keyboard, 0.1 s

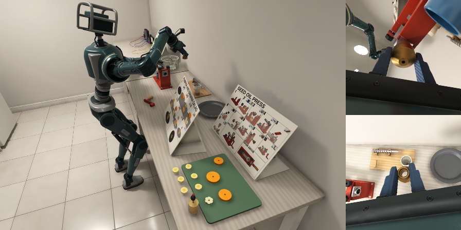R 58 433 1372, 56 74 38, 56 0 -83, 22. L -156 654 1773, 31 0 -95, 88 37 29, 44. Base. Camera 785, -3 55 83, 100 5 0

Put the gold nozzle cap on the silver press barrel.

R> x8 L> i2 l6 x6
